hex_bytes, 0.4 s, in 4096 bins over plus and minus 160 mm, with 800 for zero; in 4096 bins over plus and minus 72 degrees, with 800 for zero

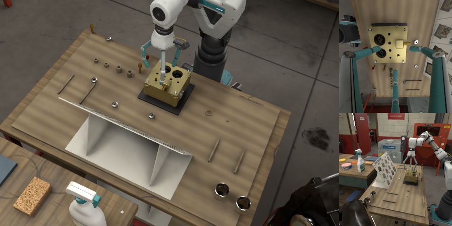R 39 1086 922, 0 100 -1, -83 -1 -55, 96, tips 0 -57 200, 47 27 199, -46 27 199. Base. Camera 1250, 5 83 56, 100 -7 0

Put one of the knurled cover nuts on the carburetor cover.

98CA588228058034C78D78008AF80179C7C08018647C5801800800800
